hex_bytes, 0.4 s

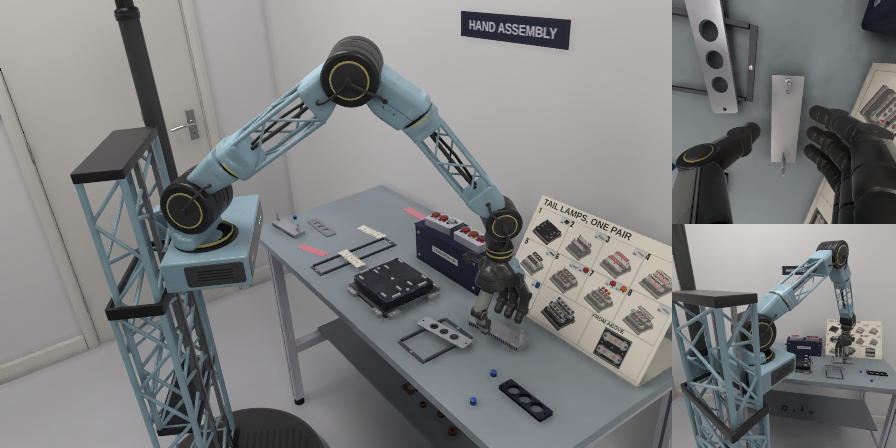R 309 886 1144, 0 100 0, 79 0 61, 61, tips 0 -44 176, 30 41 178, 0 41 178, -30 41 178. Base. Camera 936, -5 46 89, 99 10 0

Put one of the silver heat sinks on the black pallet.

7E980A91F80080080097B800800800800800800800800800800800800800800800
